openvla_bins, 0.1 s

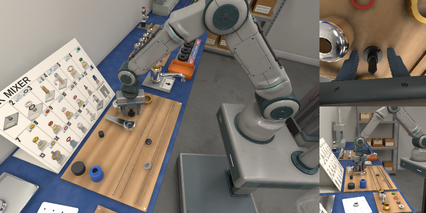R -127 27 801, -8 65 75, 98 -9 19, 48. Camera 641, 9 -66 -75

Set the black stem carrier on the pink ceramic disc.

128 128 128 128 128 128 59
